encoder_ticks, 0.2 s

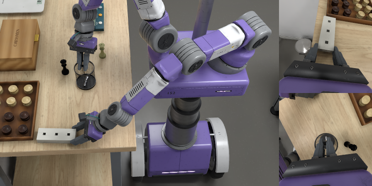R joints 64 -7 -40 140 46 34 51, 46 -462 113, 37 -10 -92, -27 -96 0, 12. L joints -59 90 -4 55 62 23 90, 301 -491 21, -5 -74 -67, -100 7 0, 49. Torso joints 291. Camera 1017 -335 1251, -59 6 -81, 6 100 3
2773,1974,1591,3643,2569,2433,2627,12,1379,3077,2007,2677,2754,2307,3072,49,291

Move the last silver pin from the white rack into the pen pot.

2767,1988,1585,3647,2594,2422,2602,28,1380,3076,2008,2678,2755,2306,3071,39,291
